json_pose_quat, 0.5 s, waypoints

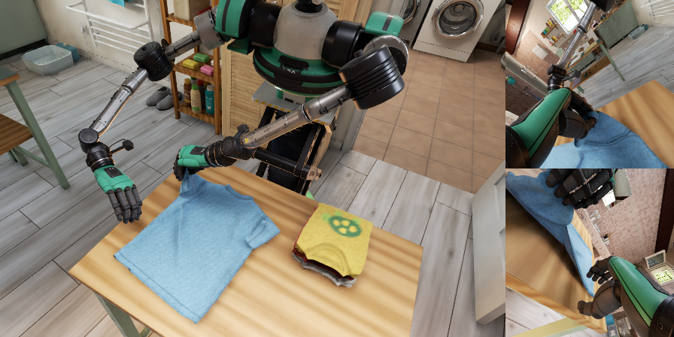R 598 -238 44, 40 32 -86, 7 92 38, 50, tips 15 15 125, 21 79 125, 4 80 125, -13 80 122, -28 82 109. L 421 -157 93, 2 -27 -96, -10 96 -27, 0, tips 17 -46 122, 20 -59 126, 4 -53 124, -12 -51 122, -28 -53 109. Base. Camera 922 263 745, -65 -29 -70, -46 89 6
{"right": {"position": [0.598, -0.238, 0.044], "rotation": [0.194, 0.073, 0.961, 0.182], "gripper": 0.050, "thumb": [0.015, 0.015, 0.125], "index": [0.021, 0.079, 0.125], "middle": [0.004, 0.080, 0.125], "ring": [-0.013, 0.080, 0.122], "little": [-0.028, 0.082, 0.109]}, "left": {"position": [0.421, -0.157, 0.093], "rotation": [0.004, -0.053, 0.989, -0.136], "gripper": 0.000, "thumb": [0.017, -0.046, 0.122], "index": [0.020, -0.059, 0.126], "middle": [0.004, -0.053, 0.124], "ring": [-0.012, -0.051, 0.122], "little": [-0.028, -0.053, 0.109]}, "base": [0.000, 0.000, 0.000]}

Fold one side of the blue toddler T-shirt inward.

{"right": {"position": [0.599, -0.237, 0.040], "thumb": [0.015, 0.014, 0.125], "middle": [0.004, 0.079, 0.125], "little": [-0.028, 0.081, 0.109]}, "left": {"position": [0.423, -0.149, 0.107], "rotation": [0.000, -0.035, 0.990, -0.139], "thumb": [0.018, -0.063, 0.114], "index": [0.020, -0.043, 0.120], "middle": [0.005, -0.049, 0.122], "ring": [-0.012, -0.052, 0.122]}}
